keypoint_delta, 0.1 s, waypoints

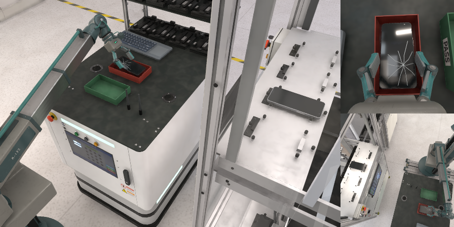R -227 899 1272, 57 75 -34, -52 0 -86, 74. Base. Camera 954, -1 71 71, 100 1 0

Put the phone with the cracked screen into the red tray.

R500520500493500488507500512 B500500500
